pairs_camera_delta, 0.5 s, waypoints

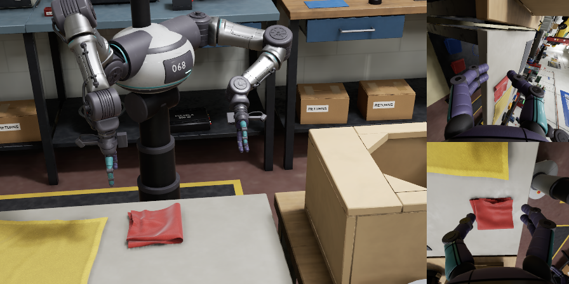R -229 71 1389, 2 88 47, -13 -47 88, 59, tips 0 -36 96, 8 35 97, -8 35 97. L 81 9 1599, 9 88 -48, 3 -48 -88, 23, tips 0 18 96, 8 -17 96, -8 -17 97. Camera 1760, -2 -88 -47

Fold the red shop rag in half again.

done
